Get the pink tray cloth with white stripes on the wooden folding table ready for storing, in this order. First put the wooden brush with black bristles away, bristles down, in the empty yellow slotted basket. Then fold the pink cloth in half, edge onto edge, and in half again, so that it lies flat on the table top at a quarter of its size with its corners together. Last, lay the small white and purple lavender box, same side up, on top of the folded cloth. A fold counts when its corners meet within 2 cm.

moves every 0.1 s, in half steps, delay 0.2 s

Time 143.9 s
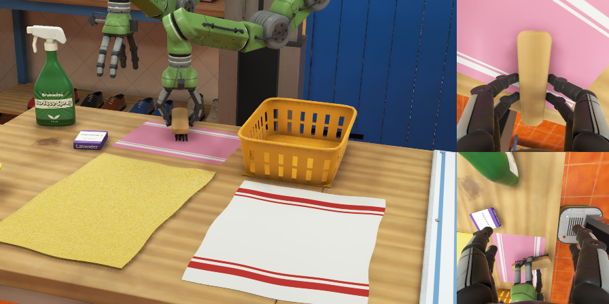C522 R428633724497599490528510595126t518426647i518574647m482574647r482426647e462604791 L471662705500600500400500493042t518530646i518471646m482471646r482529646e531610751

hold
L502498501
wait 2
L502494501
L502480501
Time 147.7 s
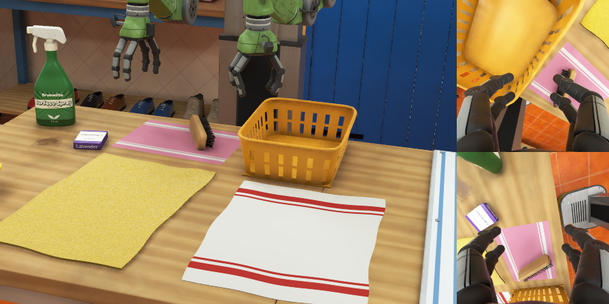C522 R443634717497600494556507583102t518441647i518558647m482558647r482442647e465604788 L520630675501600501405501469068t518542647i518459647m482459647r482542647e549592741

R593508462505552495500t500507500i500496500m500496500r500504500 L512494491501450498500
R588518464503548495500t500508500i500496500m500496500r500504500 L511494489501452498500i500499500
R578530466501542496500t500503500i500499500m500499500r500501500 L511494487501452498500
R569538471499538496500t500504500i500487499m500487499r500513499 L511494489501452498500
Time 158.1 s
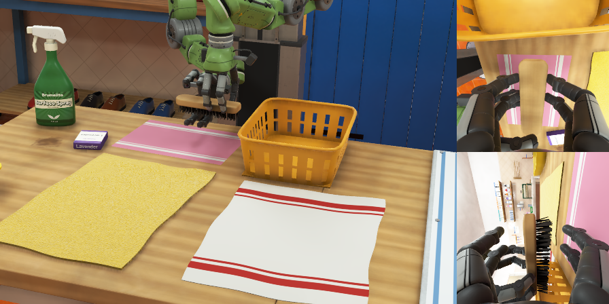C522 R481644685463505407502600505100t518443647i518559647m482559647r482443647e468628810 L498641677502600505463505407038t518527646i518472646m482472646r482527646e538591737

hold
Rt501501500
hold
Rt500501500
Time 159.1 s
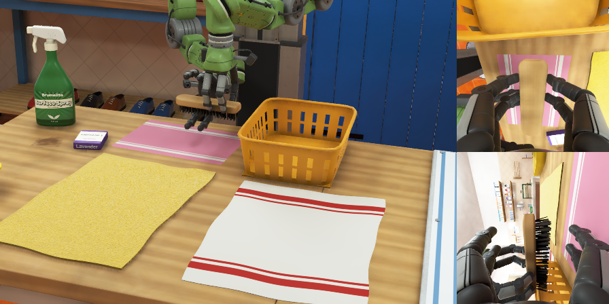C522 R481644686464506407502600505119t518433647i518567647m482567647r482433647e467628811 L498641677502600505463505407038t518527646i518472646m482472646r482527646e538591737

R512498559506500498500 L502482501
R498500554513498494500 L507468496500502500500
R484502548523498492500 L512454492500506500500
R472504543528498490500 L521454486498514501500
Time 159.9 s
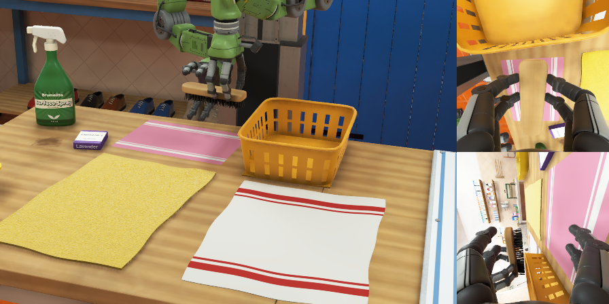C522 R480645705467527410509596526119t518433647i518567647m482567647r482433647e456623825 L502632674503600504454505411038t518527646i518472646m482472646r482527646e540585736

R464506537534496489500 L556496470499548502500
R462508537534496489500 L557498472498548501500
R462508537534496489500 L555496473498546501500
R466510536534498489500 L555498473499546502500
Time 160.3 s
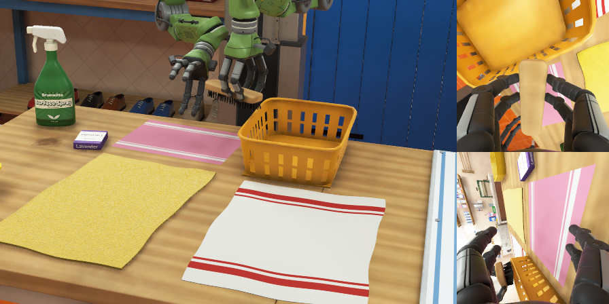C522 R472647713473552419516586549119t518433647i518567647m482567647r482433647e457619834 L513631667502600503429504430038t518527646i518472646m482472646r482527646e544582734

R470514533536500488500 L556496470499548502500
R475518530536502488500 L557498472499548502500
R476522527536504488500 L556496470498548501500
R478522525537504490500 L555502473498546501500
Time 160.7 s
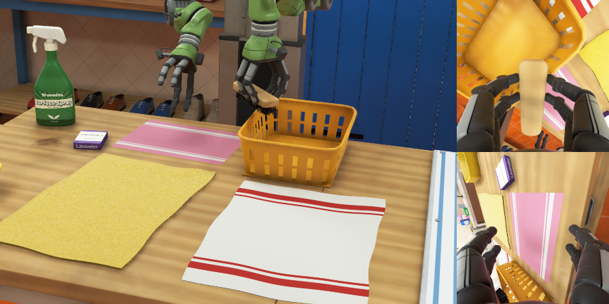C522 R465650720480572433521570568119t518433647i518567647m482567647r482433647e464616837 L524630661502600502410502457038t518527646i518473646m482472646r482527646e549580732

R478524525537506490500 L553510475499542502500
R480524524534506489500 L550528478499534502500e522514488
R481528522530506490500 L547548483498526501500e518528491
R486532518523504494500e508510467 L539568490498518499500e510520497
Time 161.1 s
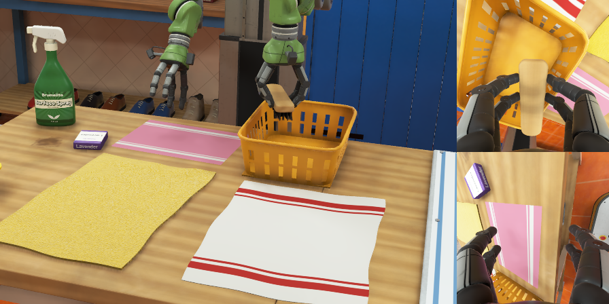C522 R460656726485588454528548583119t518433647i518567647m482567647r482433647e470617830 L535631655501600501401501489038t518527646i518473646m482472646r482527646e553578729

R493538512515502496500 L526580495500510500500
R496538507 L512584499500504500500
R497528503 L506578500498502501500
R499518502 L501566504
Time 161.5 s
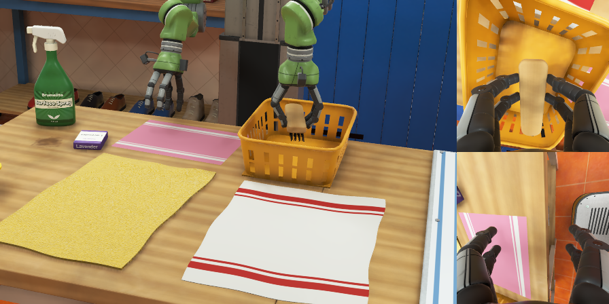C522 R458663730489595470533532589119t518433647i518567647m482567647r482433647e472618824 L543644652500600500400500503038t518527646i518473646m482472646r482527646e556582728

R501506502 L499552504
R501500502500500500500 L499534502
L501522502
L501510502
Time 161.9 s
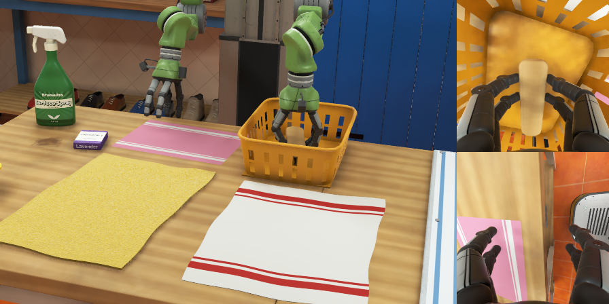C522 R457667730489595471533531589119t518433647i518567647m482567647r482433647e472619824 L544659652500600500400500504038t518527646i518473646m482472646r482527646e557589728

hold
hold
hold
hold
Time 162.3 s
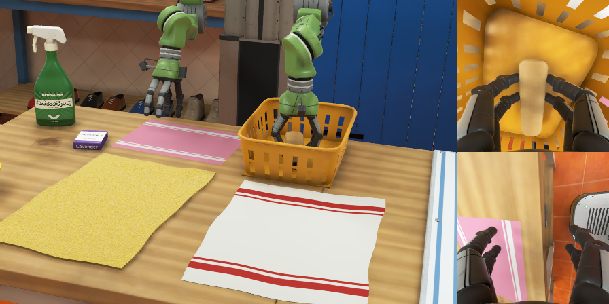C522 R457667730490595471533531589119t518433647i518567647m482567647r482433647e472619824 L544661651500600499400500504038t518527646i518473646m482473646r482527646e556590727

hold
R502500499
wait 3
L499504504t500485495i500520494m500521494r500480494
L499498504t500499500i500501500m500501500r500499500
L501482504t500501500i500499500m500499500r500501500
Re500498500 L501462504t500502500i500499500m500499500r500501500e501500502
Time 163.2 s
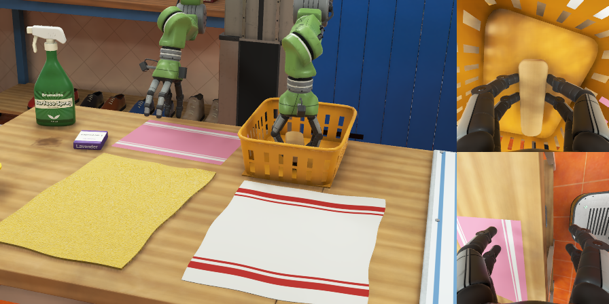C522 R458667730489595471533531589119t518433647i518567647m482567647r482433647e472619824 L544661651500600499400500504039t518527646i518472646m482472646r482527646e556590727

L501428504t500502500i500499500m500499500r500501500
R501498504 L498404507500498500500t500502500i500498500m500498500r500502500
L493396514501492502500t500508500i500492500m500492500r500508500
L487412528499482504500t500513500i500487500m500487500r500514500
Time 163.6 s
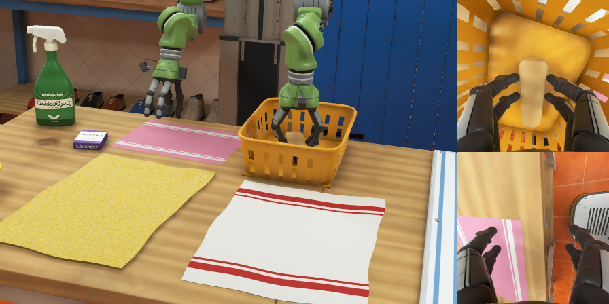C522 R458667730489595471533531589119t518433647i518567647m482567647r482433647e472619824 L544654651500600499400500504044t518530646i518470646m482470646r482529646e557589728

L476436548496466507500t500517500i500483500m500483500r500518500
L466462567494452510500t500518500i500481500m500482500r500519500
L460478581495442512500t500518500i500481500m500481500r500519500
L455484587493438514500t500517500i500481500m500481500r500519500
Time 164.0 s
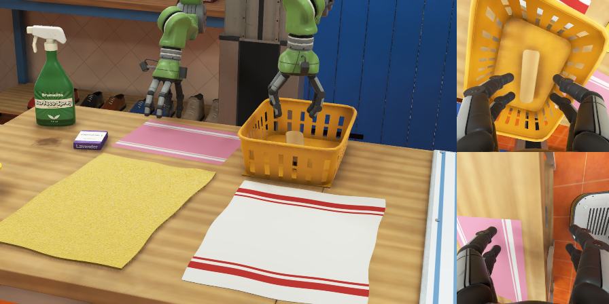C522 R458667730489595471533531589119t518433647i518567647m482567647r482433647e472619824 L541636656497600497400497492069t518543646i518458646m482458646r482542646e557584734

L454486589494436516500t500512500
L454488589494436516500t500507500
L455490587493436514500
L455492587493436514500
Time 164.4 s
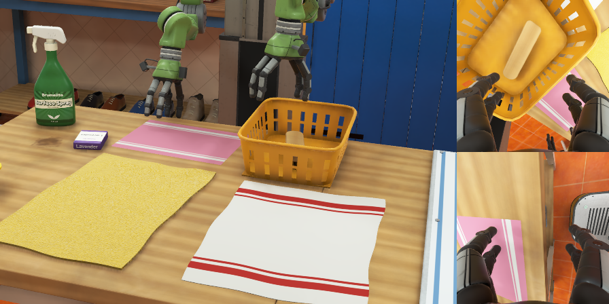C522 R458667730490595471533531589119t518433647i518567647m482567647r482433647e472619824 L533632673491599488413486452113t518565647i518435647m482435647r482565647e558591752

L457500584495440514500
L459514579495448512500
L464546568496460509500
L472576557498474507500
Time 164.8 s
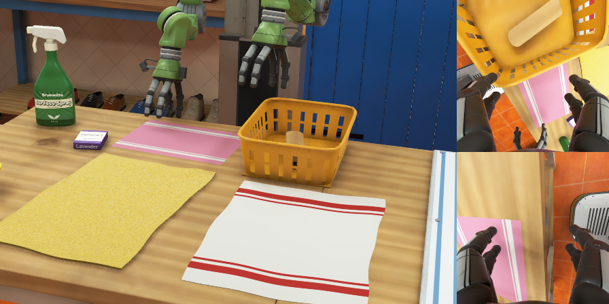C522 R458667730490595471533531589119t518433647i518567647m482567647r482433647e472619824 L524630690488597478443475421118t518567647i518434647m482434647r482566647e561598769

L478598548499484504500
L479608543499490502500
L480608541498492501500
L483600538498492501500
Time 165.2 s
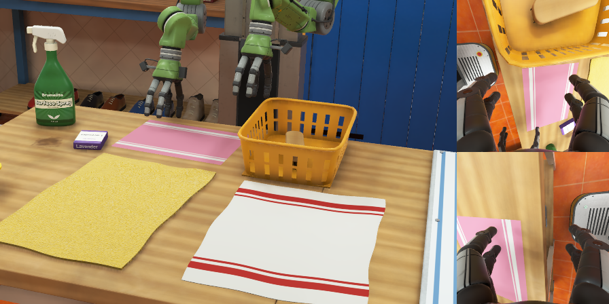C522 R458667730490595471533531589119t518433647i518567647m482567647r482433647e472619824 L518644702489596472463470412118t518567647i518433647m482434647r482567647e566607779

L488578530
L491552521499496502500
L495524512
L499508504
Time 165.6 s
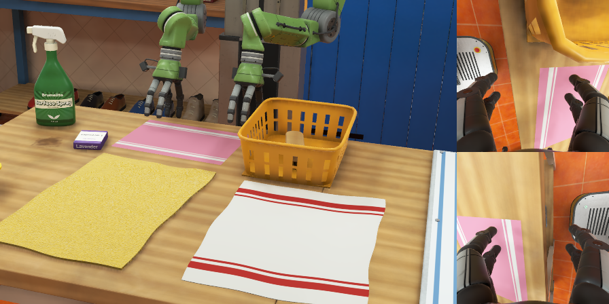C522 R458667730489595471533531589119t518433647i518567647m482567647r482433647e472619824 L514664709491595471468470410118t518567647i518433647m482434647r482567647e571614784

hold
hold
hold
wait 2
L498500501
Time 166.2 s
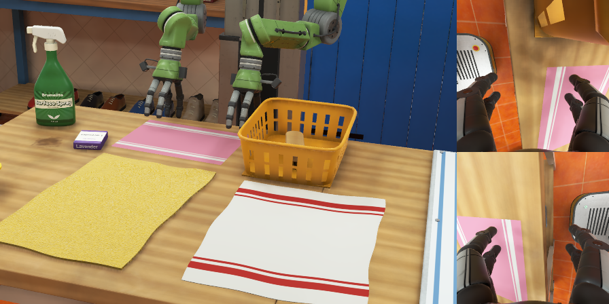C522 R458667730489595471533531589119t518433647i518567647m482567647r482433647e472619824 L513667710490595470469469410118t518567647i518433647m482434647r482567647e572614785

hold
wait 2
R497514497t500505500i500495500m500495500r500505500 L494514493500492500500t500492500i500506500m500505500r500494500
R494528491500498500500t500511500i500489500m500489500r500510500 L491528488500484500500t500487500i500511500m500511500r500489500
R495532491t500511500i500489500m500488500r500511500 L491530488500486500500t500488500i500512500m500512500r500488500
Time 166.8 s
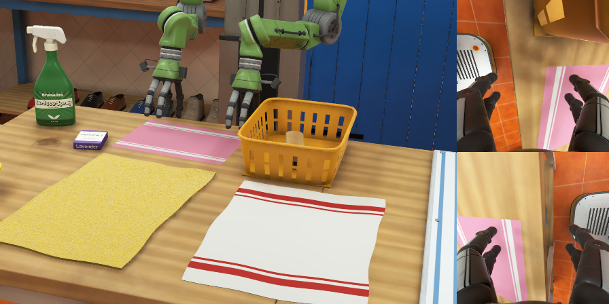C522 R458667730489595471533531589119t518433647i518567647m482567647r482433647e472619824 L513667710490595470469469410118t518567647i518433647m482434647r482567647e571614785

R496522493t500508500i500489500m500489500r500511500 L496522493t500493500i500512500m500511500r500488500
Rt500505500i500489500m500488500r500511500 Lt500496500i500512500m500512500r500488500
R500504506500500500500t500504500i500489500m500488500r500511500 L504504507t500496500i500512500m500512500r500487500
R502504514498498501500t500506500i500489500m500488500r500512500 L504504514500498500500t500494500i500499500m500499500r500487500
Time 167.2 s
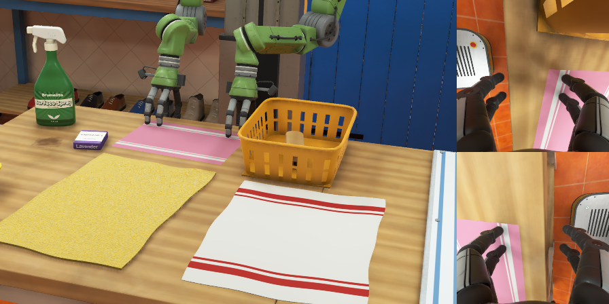C522 R457672728490595471532531589095t518445647i518555647m482554647r482444647e472620823 L511672707493595470476469408092t518554647i518446647m482446647r482554646e569616782

R503506518496498501500t500508500i500488500m500488500r500512500 L505506519496498501500t500492500i500497500r500500501
R501508520493498504500t500509500i500488500m500489500r500513500 L507510525490500501500t500491500i500496500
R503512526487498506500t500510500i500495500m500495500r500501500 L508512531486500502500t500491500
R506514529481498507500t500510500i500495500m500495500 L509512533481500505500t500499500i500506500m500506500r500493500
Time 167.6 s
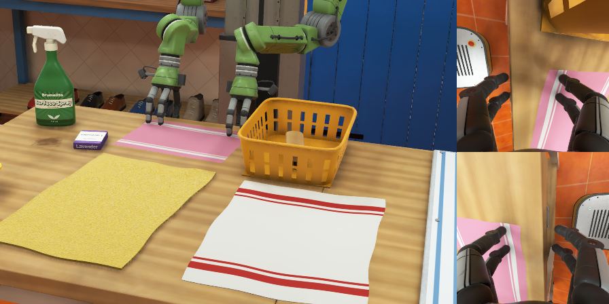C522 R457672729489594468531534589076t518450647i518542647m482540647r482451646e473620826 L512672709492594467478466409082t518549647i518451647m482449647r482550646e571616784

R506516531477498506500t500510500i500496500 L509514535477500506500t500492500i500517499m500517499r500481499
R504514530475498507500t500506500i500490498m500490498r500512500 L511514534475500507500t500484499i500527497m500527498r500472497
R503516528471498508500t500513499i500480495m500481495r500523498 L511514532473502507500t500480498i500526496m500527496r500470496
R502516524469498508500t500516498i500479494m500479494r500525497 L510516530471502506500t500482497i500520496m500521496r500472495
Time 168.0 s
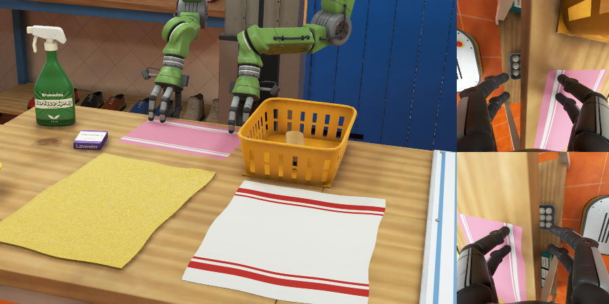C522 R457673734485588455528547584063t518455647i518534647m482533647r482452646e473617838 L513673715489588454479453414075t518547646i518456646m482454647r482548647e581616790

R502516524469498508500t500512499i500488498m500488498r500518498 L512520528471502506500t500480496i500518495m500519495r500471493
R501518520472498510500t500507500i500499502m500499502r500510500 L510522522471502506500t500483497i500512497m500512497r500474494
R502518516472498510500t500506500i500501503m500501503r500509500 L511524518472502505500t500488499i500504500m500503500r500482497
R501516510473498507500t500506499i500500501m500500501r500510499 L509524512474504505500t500492500i500497503m500496503r500488499
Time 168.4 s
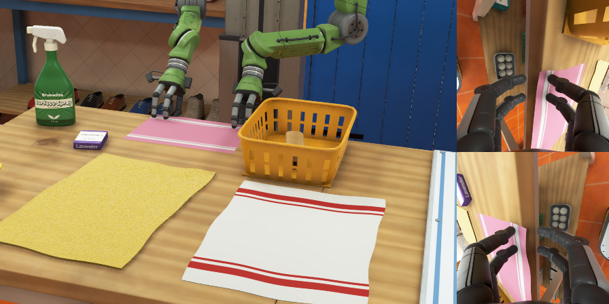C522 R457674737480575437523566572033t518465646i518514642m482513642r482465645e471612852 L514673719484575436481433428029t518529645i518484642m482483642r482529645e593615790

R500514506475498507500t500507499i500498500m500497500r500511499 L510522506478504504500t500494500i500492504m500492504r500492500
R498512501479500506500m500498500 L508520500481502505500t500494499i500493503m500492503r500491499
R499508498483500505500t500505500i500501501m500501501r500508500 L505516496485502504500t500494499i500494502m500494502r500492499
R499506496488500503500t500504500i500502501r500506500 L505512496490502503500t500495499i500495501m500495501r500493499
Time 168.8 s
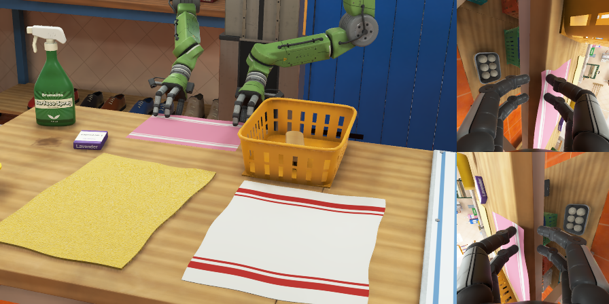C522 R458675738477559423517581557033t518466646i518515644m482514644r482466646e465610858 L514674721478559422484419444026t518528646i518486643m482484644r482528646e600615785

R499504496492500502500i500503501m500503501 L505510496494502500500t500496500i500496501m500496501r500494500
R499498498 L505504496i500496501m500496501
R499492498t500502500r500504500 L503498497r500495500
R499492498i500501501r500503500 L503496497502498499500t500497500i500498501
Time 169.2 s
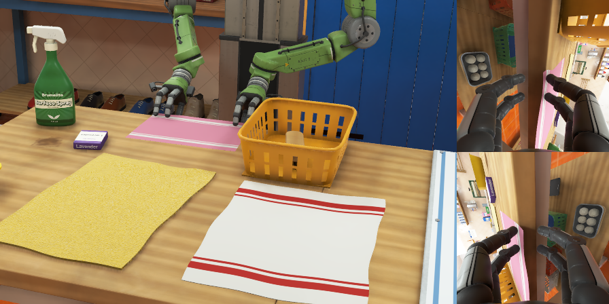C522 R457675738476550417515586548032t518468647i518516645m482514645r482468647e462610858 L514675721475550417486413452033t518529646i518479645m482478646r482529646e601616783

Rt500501500i500512501m500513501r500501500
Rt500498500i500515501m500516501r500497500
Rm500514501 Lr500497500
Rr500497500
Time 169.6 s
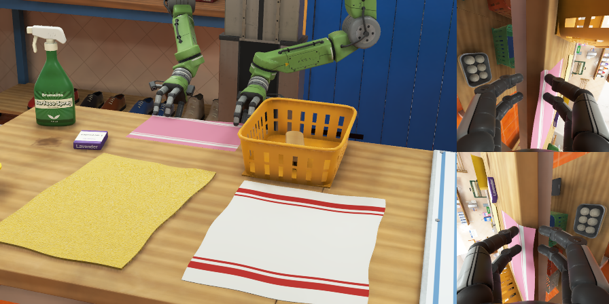C522 R457674738476550417515586548033t518470646i518519646m482518646r482471647e462610858 L515674720476550417486413453034t518526647i518476646m482475646r482526647e601616783

hold
Rt500501500i500499500m500501500r500501500 L499500498
R499496498i500499500m500499500r500501500 L499496498t500501499i500498500m500498500r500500499
R498494494m500499500 L499496496t500504499i500495500m500495500r500503499
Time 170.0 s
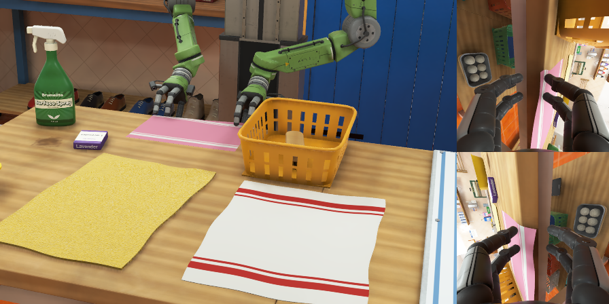C522 R457674738476550417515586548048t518468646i518532647m482532647r482468647e462610858 L515674721476550417486413452034t518526647i518476646m482475646r482526647e601616783

R495496489 L497496490t500505500i500493500m500494500r500506500
R494500487 L496500485
R494500487 L496500486
R495500489 L499502490r500501500
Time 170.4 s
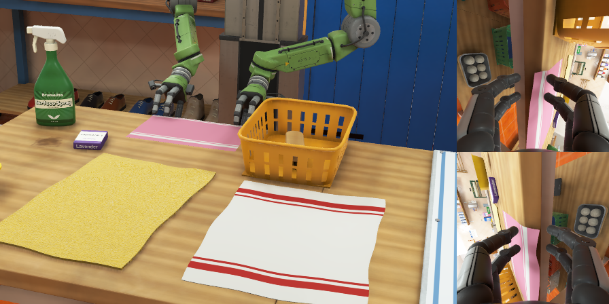C522 R457673736476550417515586548046t518469646i518531647m482531647r482469647e463610858 L514673719476550417486413452043t518530646i518471646m482470646r482529646e601616783

hold
hold
hold
hold
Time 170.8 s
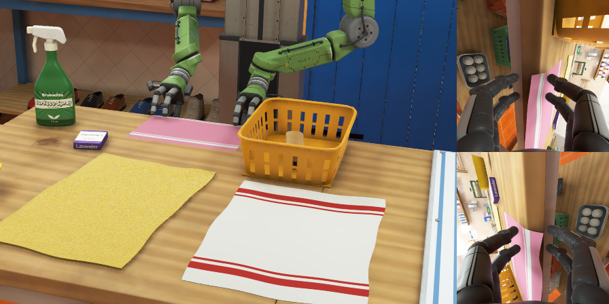C522 R456673735476550417515586548046t518469646i518531647m482531647r482469647e467611857 L514673717476550417486413452045t518531647i518469646m482469646r482531647e600616785

hold
R500502500
L498502499
R500502500
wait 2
Rt500501500i500499500m500499500r500501500 L500498500t500499500i500501500m500501500r500499500
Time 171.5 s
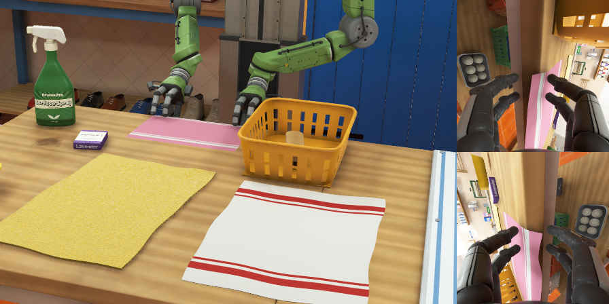C522 R456674735476550417515586548046t518469646i518531647m482531647r482469647e467611857 L514674717476550417486413452045t518531647i518469646m482469646r482531647e599616785

R501498502t500505500i500495500m500495500r500505500 L501496502t500495500i500505500m500504500r500495500
R501496502 L501494502
R501494502t500505500i500495500m500495500r500505500 L501494504t500495500i500505500m500505500r500495500
R501494502t500505500i500495500m500495500r500505500 L501494504t500495500i500505500m500504500r500495500
R501494504t500505500i500495500m500495500r500505500 L503494503t500495500i500505500m500504500r500495500
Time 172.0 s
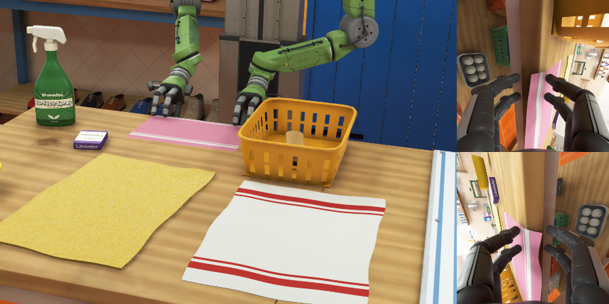C522 R456673735476550417515586548039t518473646i518527647m482527647r482473647e467611857 L514673718476550417486413452038t518527647i518473646m482472646r482527647e600616785

R501492504t500505500i500495500m500495500r500505500 L502494501t500495500i500505500m500504500r500495500
R501492502t500505500i500495500m500495500r500505500 L501494502t500495500i500505500m500504500r500495500
R501494502t500505500i500495500m500495500r500505500 L501494502t500495500i500505500m500504500r500495500
R501496502t500505500i500495500m500495500r500505500 L501494504t500495500i500505500m500504500r500495500
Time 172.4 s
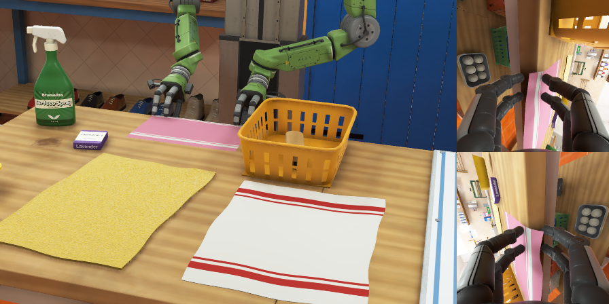C522 R456672736476550417515586548027t518479646i518522647m482522647r482478647e466610858 L514672718476550417486413452026t518521647i518478646m482476646r482522647e601615785

R501494504t500505500i500495500m500495500r500505500 L501496504t500495500i500505500m500504500r500495500
R501494504t500505500i500495500m500495500r500505500 L501494502t500495500i500505500m500504500r500495500
R501494504t500505500i500495500m500495500r500505500 L501494502t500495500i500505500m500504500r500495500
R501494502t500505500i500495500m500495500r500505500 L501494504t500495500i500505500m500504500r500495500
